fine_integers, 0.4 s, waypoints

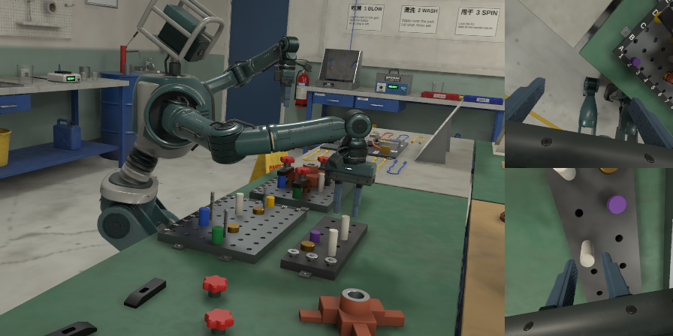R 481 -534 95, -1 0 -100, -88 48 1, 32. L 425 225 264, 0 0 -100, 0 -100 0, 110. Base. Camera 139 -1678 467, 9 97 -24, 99 -8 7
48094,-53415,9495,16031,-26963,-90,3221,42472,22521,26361,31413,5,5,11000,0,0,0

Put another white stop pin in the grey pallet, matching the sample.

48221,-53436,6922,16123,-26947,-20,3221,42456,22532,26343,31409,7,0,11000,11,8,-6
